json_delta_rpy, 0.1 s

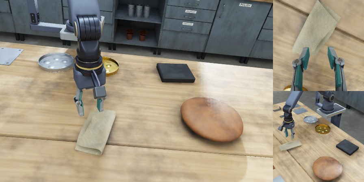R 594 123 79, 0 1 -100, 44 -90 -1, 43. Camera 1067 213 499, -80 5 -59, -1 99 11

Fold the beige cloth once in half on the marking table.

{"arm": {"position": {"x": 0.2, "y": 0.6, "z": -6.4}, "rotation": {"roll": 0.0, "pitch": 0.0, "yaw": -7.8}, "grip": 0.33}}
